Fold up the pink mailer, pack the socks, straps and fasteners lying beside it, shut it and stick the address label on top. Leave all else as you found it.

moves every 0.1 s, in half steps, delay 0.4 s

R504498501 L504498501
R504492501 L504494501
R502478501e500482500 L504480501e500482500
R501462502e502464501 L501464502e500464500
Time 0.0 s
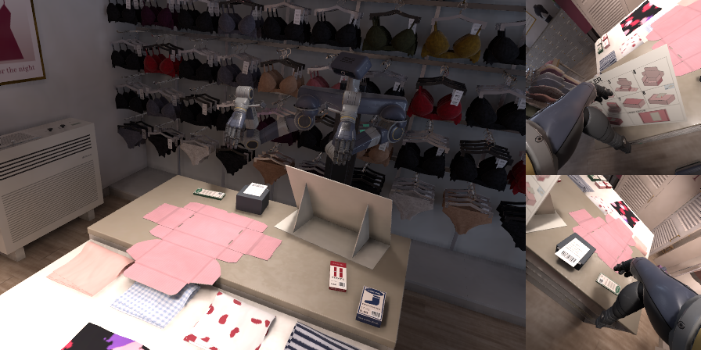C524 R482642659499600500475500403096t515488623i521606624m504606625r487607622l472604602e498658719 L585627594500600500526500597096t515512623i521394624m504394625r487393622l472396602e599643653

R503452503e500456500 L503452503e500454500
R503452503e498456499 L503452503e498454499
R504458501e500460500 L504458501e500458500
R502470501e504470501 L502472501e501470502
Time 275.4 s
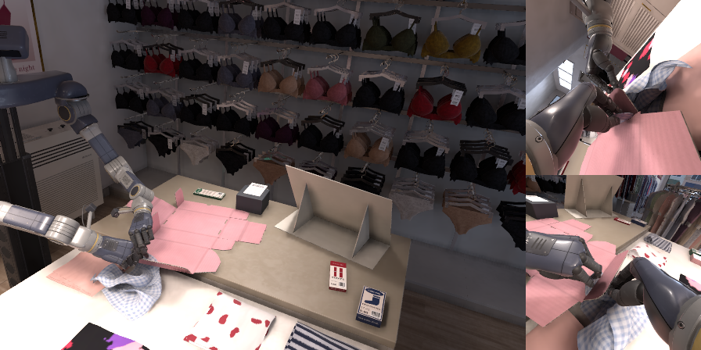C524 R410687488517590541599485492000t513545623i517553626m504548624r490543556l478542551e299643479 L415691503535581453503549587000t512463625i524451625m503445626r490457556l478458551e357666614

R500500515 L497502503496502501500
L497502510
R500498513 L500506515495500503500
R501498511 L504510516493500502500
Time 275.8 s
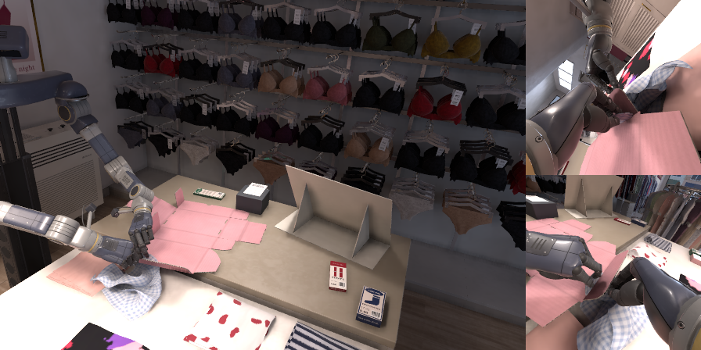C524 R410687488517590541599485492000t513545623i517553626m504548624r490543556l478542551e299643479 L415691503535581453503549587000t511463625i524451625m502445626r490457556l478458551e357666614

L505512516
R502496509 L509514517496498501500
L508514515
L507512512
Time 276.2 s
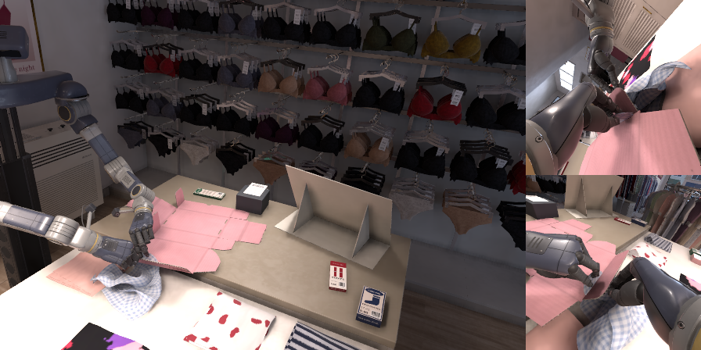C524 R409687487516589542599486492000t513545623i517552626m504548624r490543556l478542551e299643479 L415691504534580451503551586000t511462625i524451625m502446626r490457556l478458551e356667615

hold
hold
hold
hold
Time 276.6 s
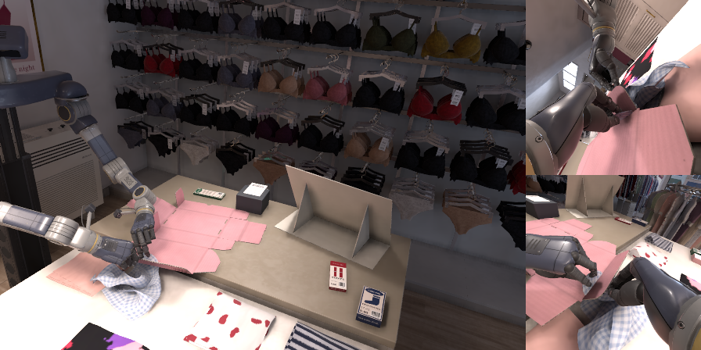C524 R409687488516589542599486493000t513545623i517553626m504548624r490543556l478542551e299643479 L415693505533578448503555584000t511462625i525450626m502446626r490457556l478458551e354669616

L505506506
L501504502t507467485
L501502502t506477490i496508496m504509494r500501502l500501501
Lt504498497i499493500m504495498r500501504l501501503
Lt503514500i500483500m502487500r500503507l501503506
Lt503518500i500484500m501487500r500502507l501502507
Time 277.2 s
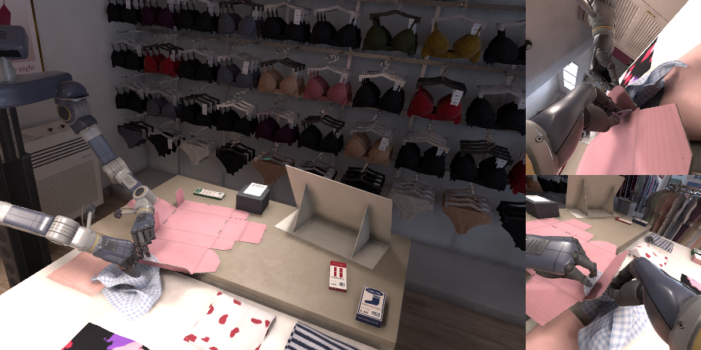C524 R409687488516590542599486493000t513545623i517552626m504548624r490543556l478542551e299643479 L415693505534578448503555584000t511461625i525449626m502446626r490457556l478458551e354669616

L500510506502500501500t501516501i501484499m501490500r500501505
R504498514 Lt501515502i500487499m501496500
Re505492497 Lt501513502i499490499m500501500r500500502l500500501
Lt501514502m500502500
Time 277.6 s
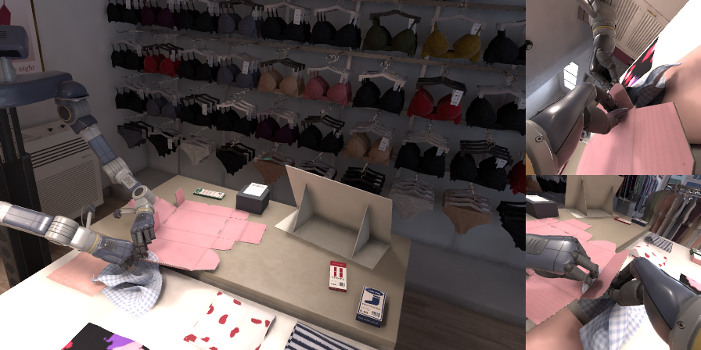C524 R409687487516590541599486492000t513545623i517552626m504548624r490543556l478542551e299643479 L415692505534578447503555584007t514462623i524443625m506437625r490459560l479460554e354669615

Lt501514502i500496501
L495502503504500501500t501508502i501498501m500501500
L489488507516502496500t501504501i501501501e520484508
L483470509530502492500t501501501i501503501m500503500e533474510
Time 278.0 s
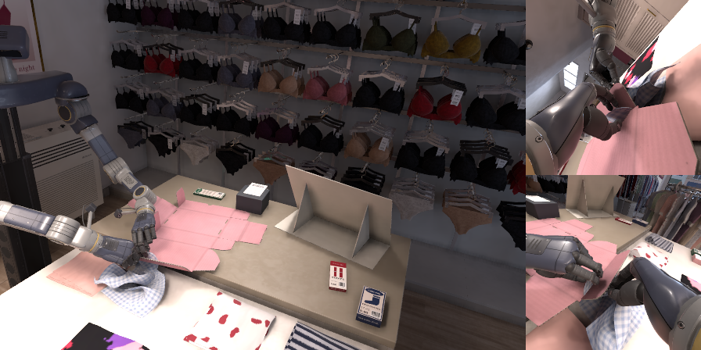C524 R409687488516589542599486493000t513545623i517552626m504548624r490543556l478542551e299642478 L416692505534578448503555584027t514470623i523428624m507429625r490460565l479461559e355669616

L483454514535500490500t500497500
L489454522539498489500t500493500i500507500m500505500
L518472543539498489500t500495500i500512500m500505500
L543494563535500490500t500496500i500505500m500505500
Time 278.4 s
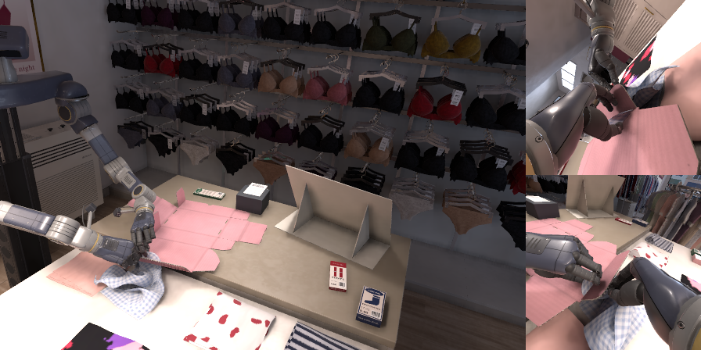C524 R410687488516589542599486493000t513545623i517552626m504548624r490543556l478542551e299642478 L415692506534581452504550586034t515476624i523425625m507431625r490460566l479461559e356667617

L549514565528500492500t500496500i500505500m500505500
L540524554521500494500t500496500i500505500m500505500
L523534534511500497500t500496500m500505500
L510538516t500496500i500506500m500505500
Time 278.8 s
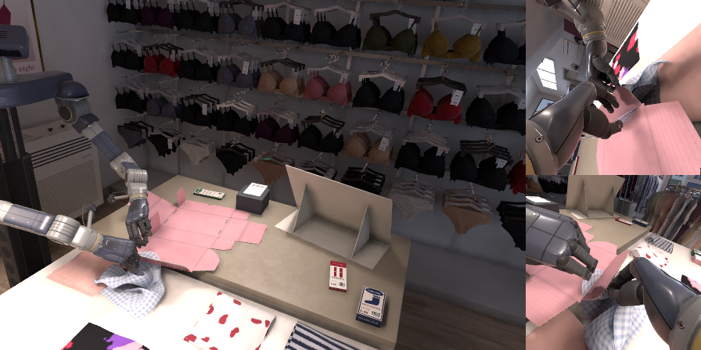C524 R410687488516589542599486493000t513545623i517552626m504548624r490543556l478542551e299642478 L415684512542588476506524597021t515471624i524434625m507436625r490460566l479461559e363662617

L503538505t500495500i500506500m500505500
L499530502t500495500i500506500m500506500
L499522502t500495500i500506500
L499520502t500495500
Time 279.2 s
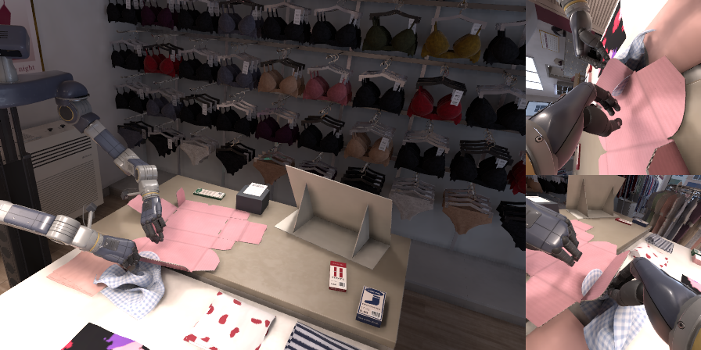C524 R410687488516589542599486493000t513545623i517552626m504548624r490543556l478542551e299642478 L424689524546588490507508599010t515466624i524441626m507442625r490460566l479461559e366660620

Lt500495499i499504499m500503499r500500499
Lt501489496i498505498m499505497r500499498l500500498
Lt501484494i498507497m499507496r500500497
L500512506t503477490i497511495m499511494r500500497l501500497
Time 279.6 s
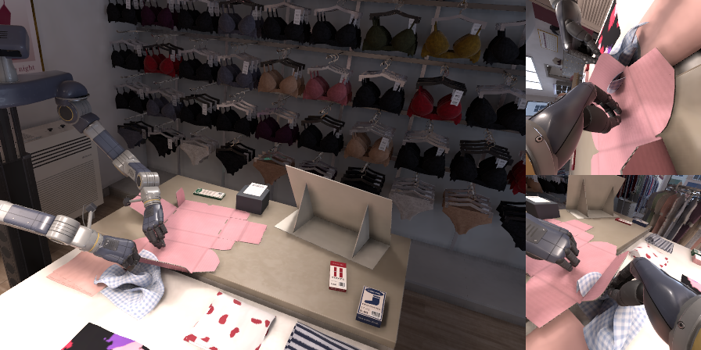C524 R410687488516589542599486493000t513545623i517552626m504548624r490543556l478542551e299642478 L424695524546588490507508599000t515461625i524447626m507449626r490460566l479461559e364661620

Lt503474487i497513494m499512493r500500497
Lt502479490i497510495m498509494r500500497l501499497
R500498506 Lt501481492i497509496m498508496r500500497
R502498515 Lt503476487i495512494m499511493r500500497l500500498
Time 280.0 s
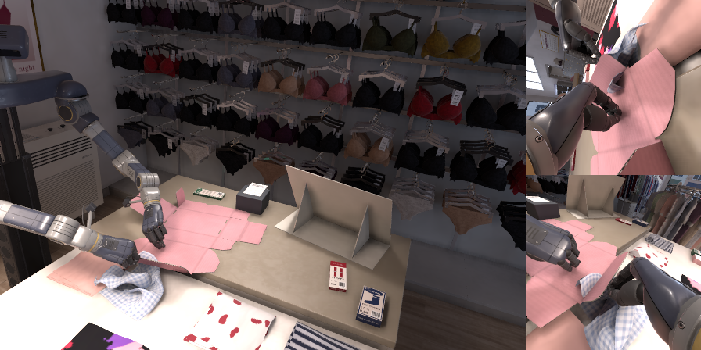C524 R409687488516589542599486493000t513545623i517552626m504548624r490543556l478542551e299642478 L424696523546588489507509599000t515457624i523450625m506450625r490460564l479461558e364661619

R503500524500502500500 Lt503476488m498511494r500499497l500500498
R505500526498502501500 Ll500499498
R507498525496500501500 Lt504475487i498514493m500512493
R506496527496500501500 Lr499499498l500499499
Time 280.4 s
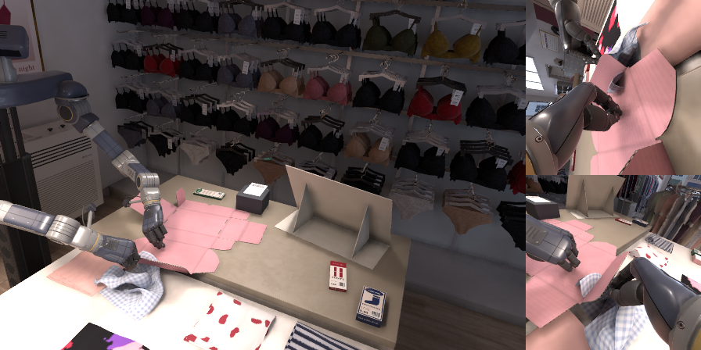C524 R410687489516589542599486493000t513545623i517552626m504548624r490543556l478542551e300642478 L424696523546588489507509599000t515456623i523450625m507451624r490460561l479460555e364661620

R506496529494502500500 Ll500499499
R506498529491502502500 Lr500499499
R506498529491500502500 Lr500498499l500499499
R504498528492500500500
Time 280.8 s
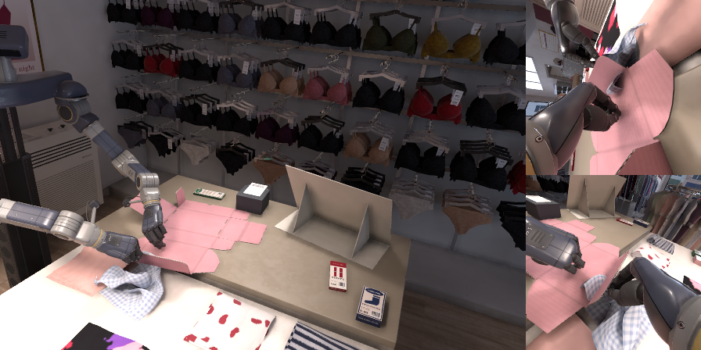C524 R410686493516590540599486492000t513545623i517552626m504548624r490543556l478542551e300642479 L424696524546588489507508599000t513455623i520450625m504452624r490459558l479460552e364661620

R505502526492500500500
R503504526491502502500
R503506524491502502500
R503510524491500502500e512488502
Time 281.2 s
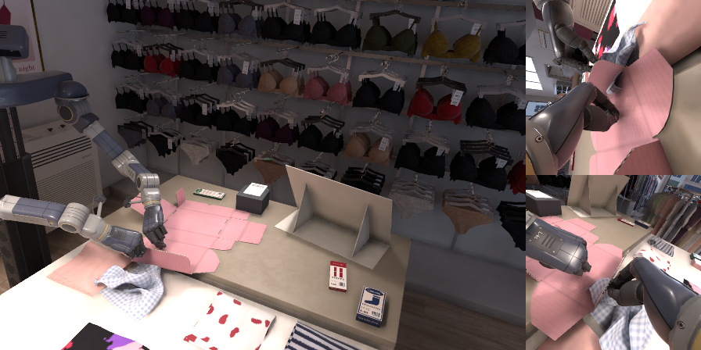C524 R412686498516592535599486492000t513545623i517552626m504548624r490543556l478542551e301640478 L424696524546588489507508599000t513455623i517448625m504452624r490458556l478458551e364661620

R502510520491500502500
R500508513
hold
hold
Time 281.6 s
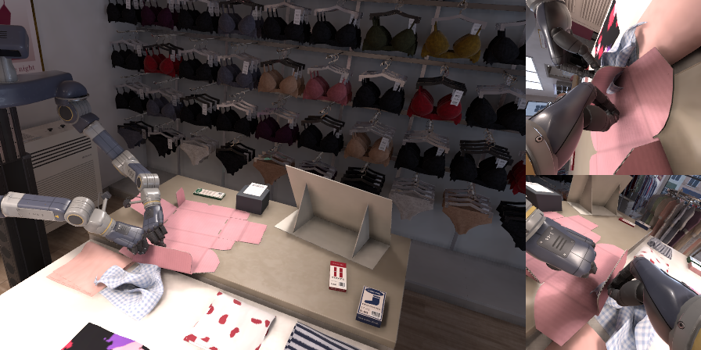C524 R413686502516594529599486492000t513545623i517552626m504548624r490543556l478542551e302639478 L424696524546588489507508599000t513455623i517448625m504452624r490457556l478458551e364661620

R494496494508500500500
R488492484515500500500
R487492473515500498500
R487494467515498498500
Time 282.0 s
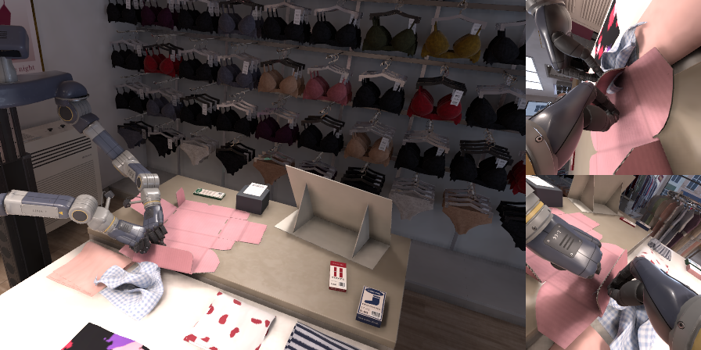C524 R413687504516595525599485492000t513545623i517552626m504548624r490543556l478542551e303637478 L424696524546588489507508599000t513455623i517448625m504452624r490457556l478458551e364662620

R488496465513498500500
R491496462509500498500
R489494459507500498500
R488492459506500500500 L499502502i502516493
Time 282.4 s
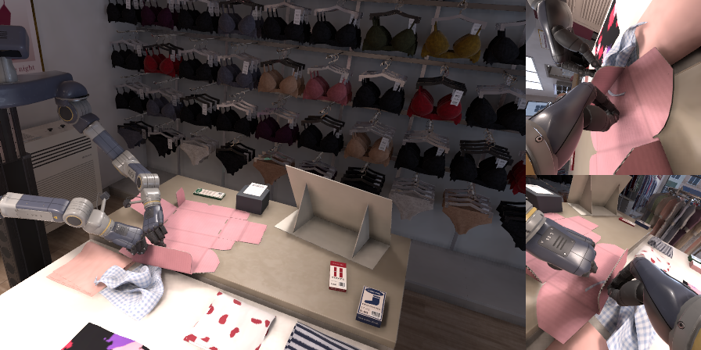C524 R412686501517593533599486491000t513545623i517553626m504548624r490543556l478542551e300639477 L424696524546588489507508599000t513455623i517448625m504452624r490457556l478458551e364662620

R488482459 L499484502t504482491i503512495m501507495r500501502l500501501
R486472458e494480486 L499460498t503496498i503505498m501499499r500501504l501502505e518482497
R469464459496502499500t504518492i503488495m501493496r500499502l500499501 L495434490504502495500t501512501i503491500m501489501r500504507l501503506e523472492
R449458462494504498500t502504498i504494498m502501499r500498506l501498505 L485422481508504488500t500508501i502495500m500493501r500502507l501502506e524468482
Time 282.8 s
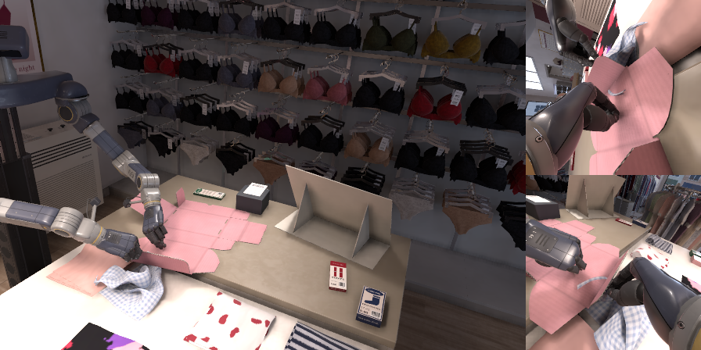C524 R409685493517590540598486491000t513545623i517553626m504548624r490543556l478542551e298642477 L424696524546588489507508599000t513455623i517448625m504452624r490457556l478458551e364662620

R426458469492506498500t501491501i504505500m501510501r500497507 L473414465516508476500t500515502i501488500m500488501r500501505
R411462477490510499500t500493501i501504500m501507501r500499507l501499507 L463418449524512463500t500506501i501496500m500495501r500499503
R404462477488510498500t500488501i501509500m500511501 L454446432523512459500t500512500i500489500m500488500r500500502l500500501
R403460475488510498500t500495501i501504500m500504501r500500502l500499502 L447482421521512458500t500513500i500487500m500486500l500500501
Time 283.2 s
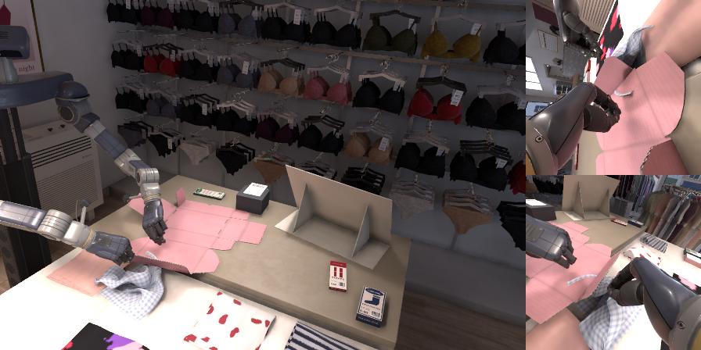C524 R406680483517590541598486490000t514545623i519552626m505548624r490542556l478541551e294639474 L425689523547588490508507599000t515457623i522447625m506448624r490459560l479460555e366659619

R399462476490510499500t500492500i501508500m500508500r500500502l500500501e403490489 L447514421517510463500
R398464477490510499500t500497500i500504500m500503500r500500501e401490497 L451532429512508468500
R399464480490510499500t500493500i500507500m500507500e405490504 L461532444508506475500
R399464480490510499500t500497500i500503500m500503500 L472524462505506483500t500501500
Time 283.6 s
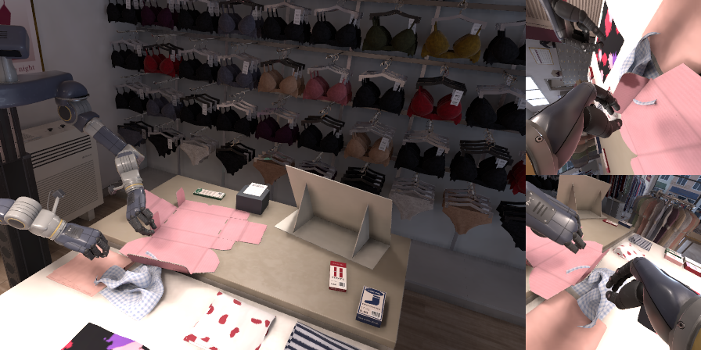C524 R388672476522592532597483484006t515537624i523557626m506557625r490540565l479539559e275638467 L418673512566575498515489598018t515470624i524437625m506437625r490460566l479461559e371650610

R401464481488508498500t500493500i500507500m500507500 L485512481
R405464484488508498500t500497500i500503500m500503500
R410468487490510499500t500493500i500506500m500506500e422492531 L499500504498500499500
R418470488492508500500t500497500i500503500m500503500e427492532
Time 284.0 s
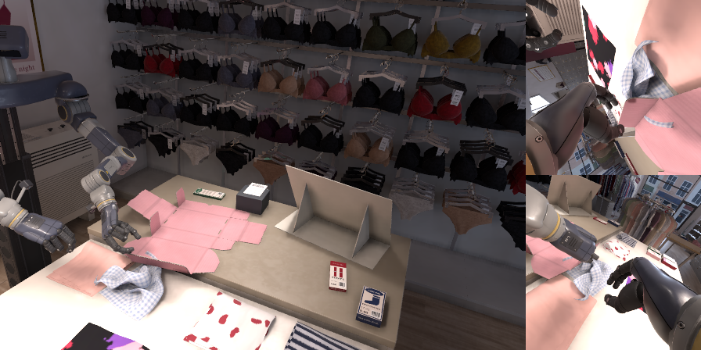C524 R366664470526594523595479478019t515530624i524564625m506564625r490540566l479539560e252637466 L409677496582557501516474595041t515481624i524425625m506425625r490460566l479461559e367648596

R432476490494506500500t500494500i500505500m500505500e445494529
R448482493494504500500e459498525 L499498502
R472490496t500497500e479498513
hold
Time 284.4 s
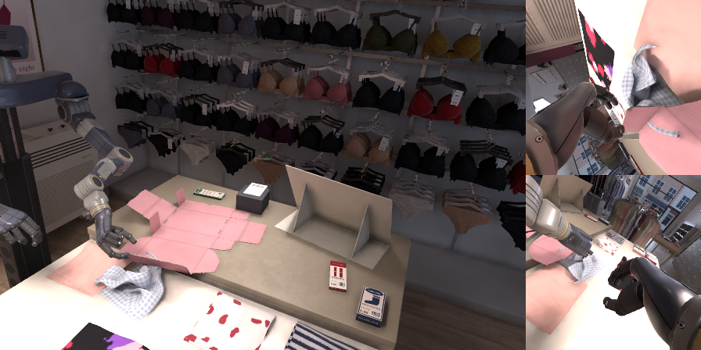C524 R345656465529595512593475473031t515524624i524570626m506570625r490540566l479539560e232636472 L407679493584554501517473595041t515481624i524425625m506425625r490460566l479461559e365648594

R501500502500500500500
hold
R499498504
hold
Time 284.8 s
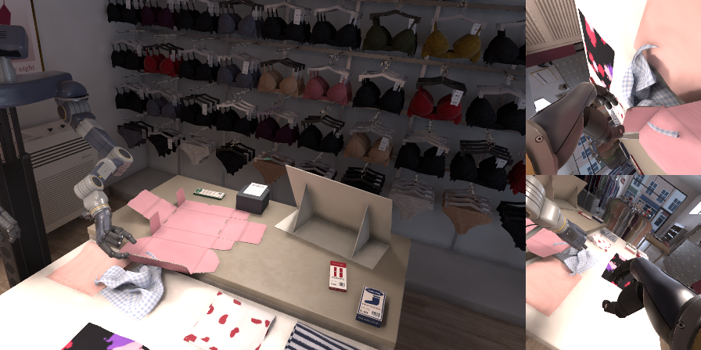C524 R334653463530595507592474471042t515519624i524575626m506575625r490540566l479539560e222636478 L407678493584554501517473595041t515481624i524425625m506425625r490460566l479461559e365648594

hold
L511514503
L525528506
L532530505
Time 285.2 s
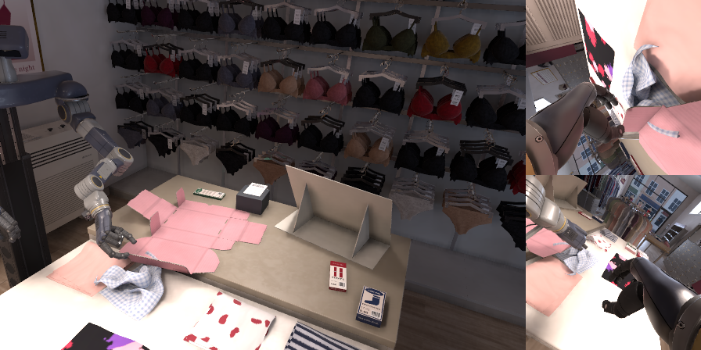C524 R334653463530595507592474471042t515518624i524575626m506575625r490540566l479539560e222636478 L407678493584554501517473595041t515481624i524425625m506425625r490460566l479461559e365648594

L532526505t500499500
L528520504t500495500i500502500m500502500r500500499l500500499
L524516505t500498500r500499500l500500501
L522514504t500496500r500500499l500499500
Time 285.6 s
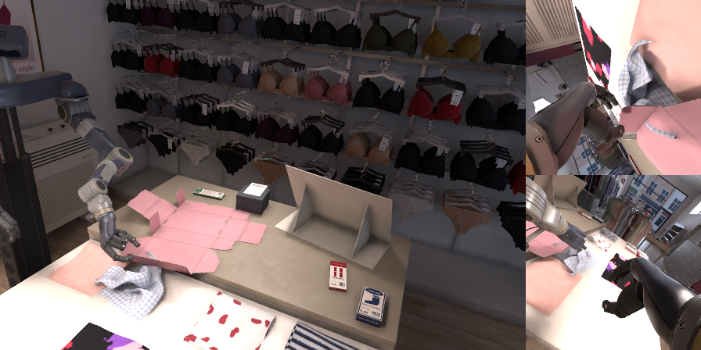C524 R334653463530595507592474471042t515518624i524575626m506575625r490540566l479539560e222636478 L411682493584554501517473595041t515481624i524425625m506425625r490460566l479461559e365648594

L520512504t500501500r500500501l500500501
L511506503
L503500503t500502500
hold
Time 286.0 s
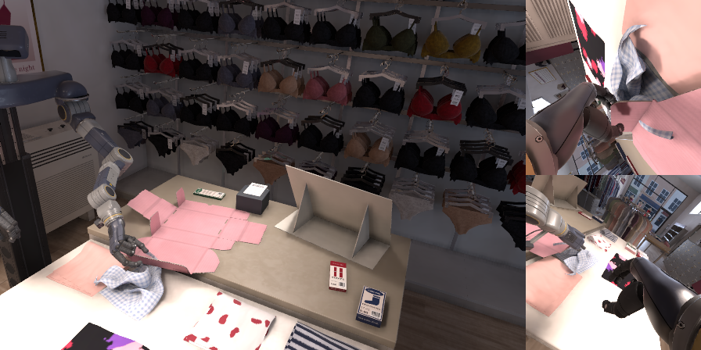C524 R334653463530595507592474471042t515518624i524575626m506575625r490540566l479539560e222636478 L417687494584554501517473595037t515478624i524427625m506427625r490460566l479461560e365648594

Lt500496500i500504500m500504500
Lt500495500
Li500504500m500504500
Lt500496500i500504500m500504500
Lt500496500i500504500m500504500
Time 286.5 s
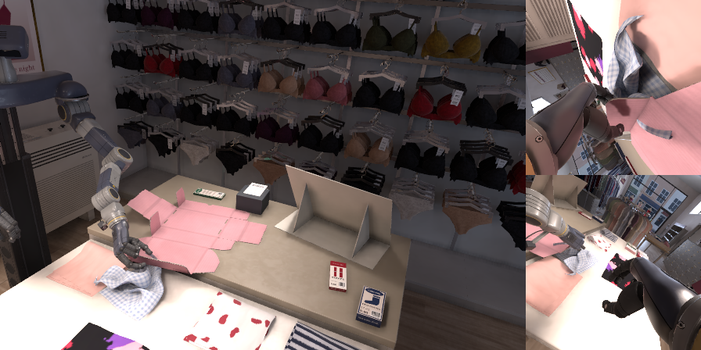C524 R334653463530595507592474471042t515518624i524575626m506575625r490540566l479539560e222636478 L419689494584554501517473595037t515479624i524427625m506427625r490460567l478461560e365648593

Lt500496500i500504500m500504500
Lt500496500i500504500m500504500
Lt500496500i500504500m500504500
Lt500496500i500505500m500505500
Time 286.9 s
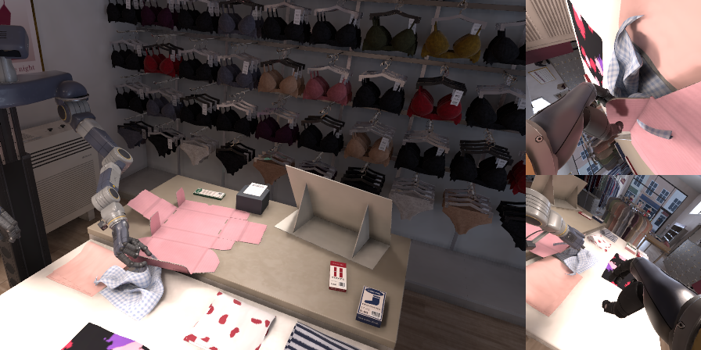C524 R334653463530595507592474471042t515518624i524575626m506575625r490540566l479539560e222636478 L419689494584554501517473595026t515473624i524433625m506433625r490460567l478461560e365648593

Lt500496500i500505500m500505500
Lt500496500i500505500m500505500
Lt500496500i500505500m500505500
Lt500496500i500505500m501500500
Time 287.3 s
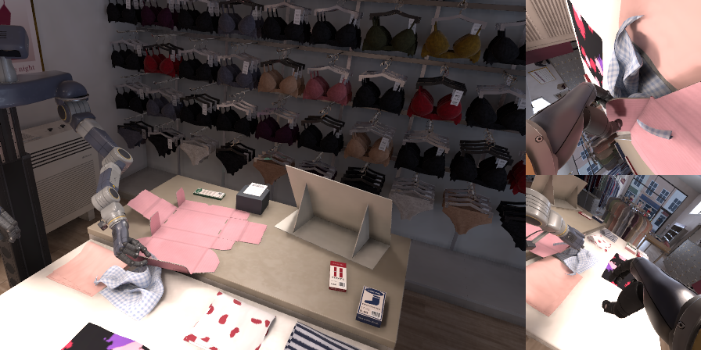C524 R334653463530595507592474471042t515518624i524575626m506575625r490540566l479539560e222636478 L419689494584554501517473595016t515468624i524438625m506438625r490460567l478461560e365648593

Lt500496500i500505500m500499500
Lt500495500i500505500
Lt500495500
Lt501490496i498505497m500506497r500500498l501500499
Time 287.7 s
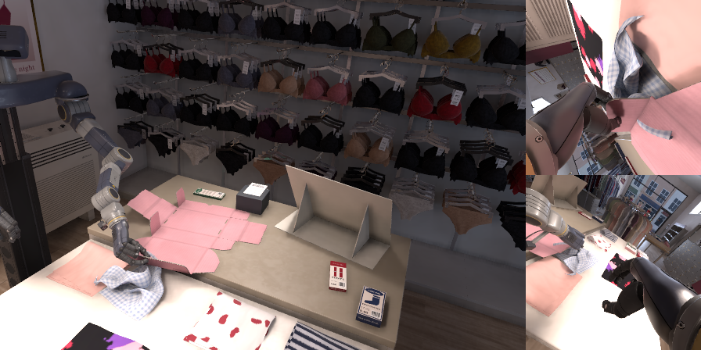C524 R334653463530595507592474471042t515518624i524575626m506575625r490540566l479539560e222636478 L419689494584554500517473595005t515463624i524444625m506443626r490460567l478461560e365648593

Lt502480491i497510495m499511495r500500497l501500497
Lt503472486i496515493m499514493r500500497
Lt504473487r500500497l501500497
Lm500513494r500500497l501500497
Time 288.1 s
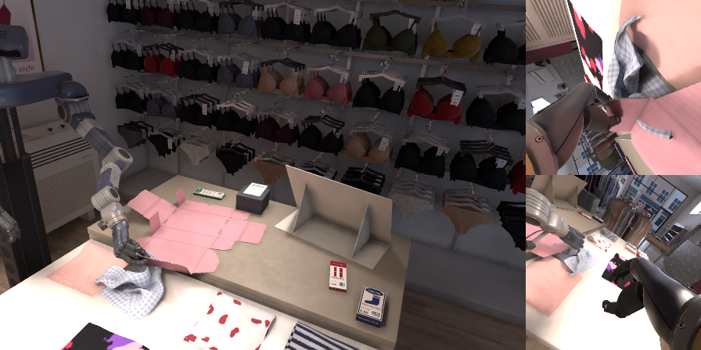C524 R334653463530595507592474471042t515518624i524575626m506575625r490540566l479539560e222636478 L419689494584554500517473595001t515460625i524448626m506441626r490460567l478461560e365648593

Lr500500497
Lr500500497l500500498
Lr500500497l500500498
L499496504
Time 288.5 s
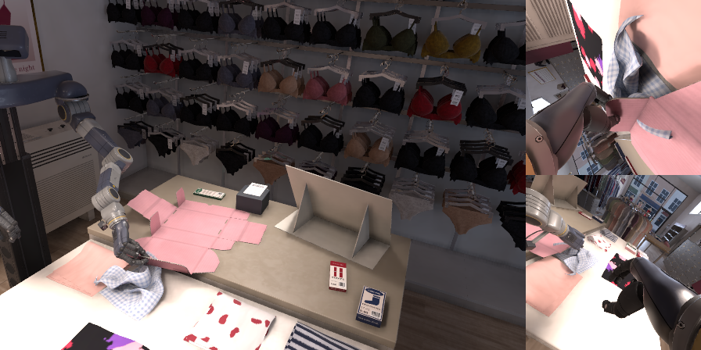C524 R334653463530595507592474471042t515518624i524575626m506575625r490540566l479539560e222636478 L419689494584554501517473595000t515459624i525449625m506443625r490460563l479461556e365648593

L499478504495500503500t504473487r500499498l500499498
L499458504489500503500
L499446502487500502500
L500442500486500504500t505473487i494514493r499499499l500499499e515488513
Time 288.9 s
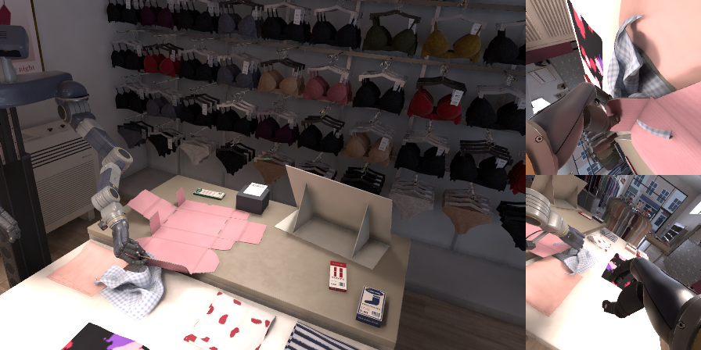C524 R334653463530595507592474471042t515518624i524575626m506575625r490540566l479539560e222636478 L419689494584554501517473595000t515459624i525449625m508444625r491460559l479461554e365648593

L499442496486502504500
L498444491487502502500
L496448484489502501500t508473487i501516493r500499499l500499499
L494452479491502502500
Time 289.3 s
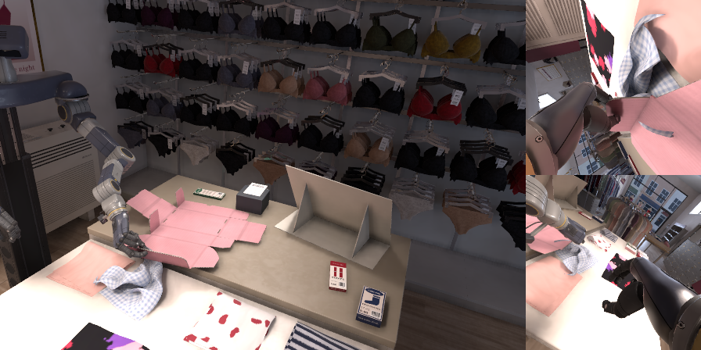C524 R334653463530595507592474471042t515518624i524575626m506575625r490540566l479539560e222636478 L419682494583555497517480596000t515459624i525449625m508444625r491459558l479460552e367648596

L491458474493502502500
L489464474493502502500
L494476486
hold
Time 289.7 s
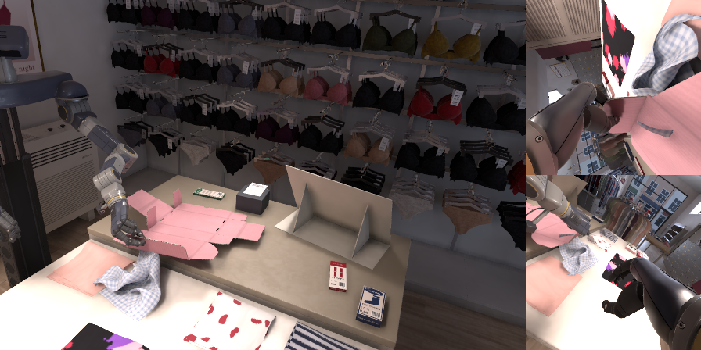C524 R334653463530595507592474471042t515518624i524575626m506575625r490540566l479539560e222636478 L419668490582557490519490598000t513459624i519448625m507445624r490458556l478459551e369645597

hold
L499498504
hold
hold
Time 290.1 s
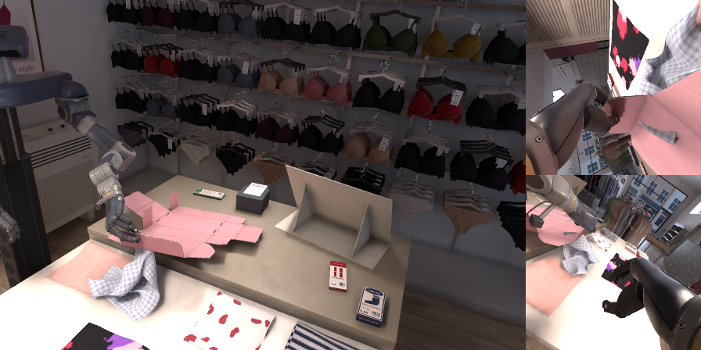C524 R334653463530595507592474471042t515518624i524575626m506575625r490540566l479539560e222636478 L417663486581557487520493598000t514459624i520448625m508445624r490458556l478458551e369641593

hold
hold
hold
hold
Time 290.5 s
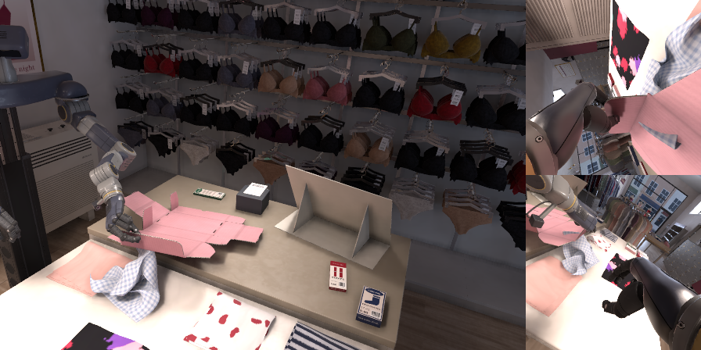C524 R334653463530595507592474471042t515518624i524575626m506575625r490540566l479539560e222636478 L417663486581557487520494598000t514459624i520448625m508445624r490458556l478458551e369641593

hold
hold
hold
L495480488498502499500
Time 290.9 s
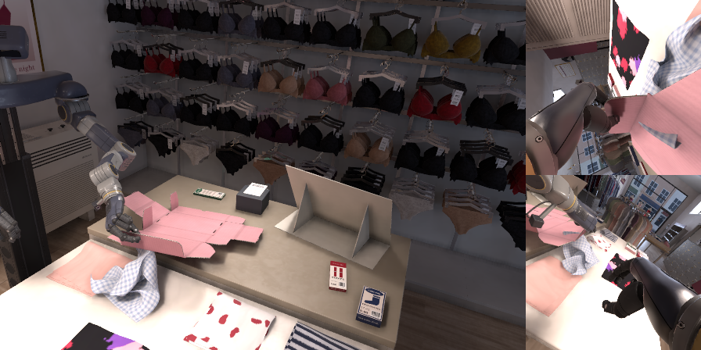C524 R334653463530595507592474471042t515518624i524575626m506575625r490540566l479539560e222636478 L417663486581557487520494598000t514459624i520448625m508445624r490458556l478458551e369641593

L489462474496504501500
L484452464493506502500
L483450461493506502500t508473486i499517492m498512494r500499500
L483448461493506502500
L484450462494506500500i498515493
L487452460494506500500i494509496
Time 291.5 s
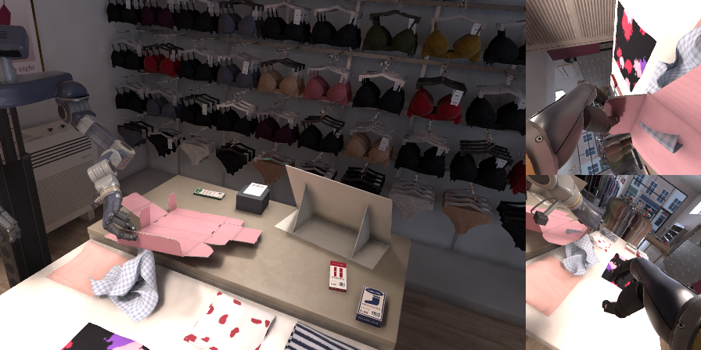C524 R334653463530595507592474471042t515518624i524575626m506575625r490540566l479539560e222636478 L416659482581557485522495598000t514459624i520448625m508445624r490458556l478458551e369639590

L487452460493506502500i494507496
L488456465495506503500i494510495
L492462472496506501500t505474487i495514493
L496476486
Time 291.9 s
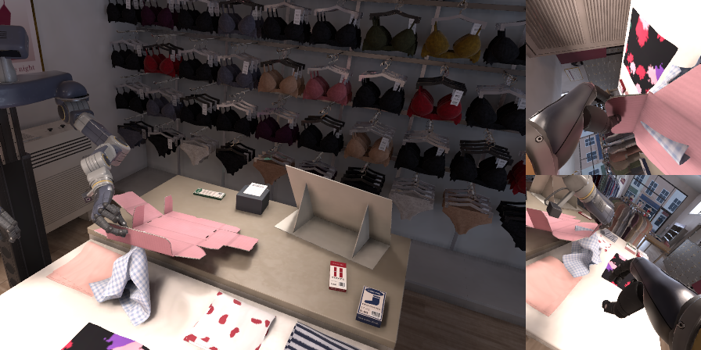C524 R334653463530595507592474471042t515518624i524575626m506575625r490540566l479539560e222636478 L413647472579557478526500596000t517459624i528450625m508445625r490457556l478458551e367632583

hold
Li497517493
hold
hold
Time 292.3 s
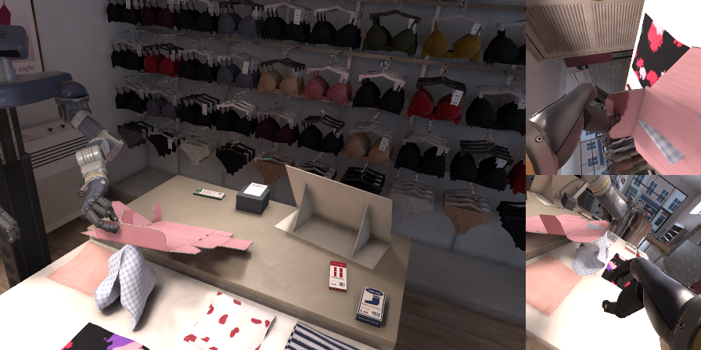C524 R334653463530595507592474471042t515518624i524575626m506575625r490540566l479539560e222636478 L411639464577557473530504595000t517458623i523446625m508445625r490457556l478458551e363624576

Li496515493
hold
L498498506
Li494512495
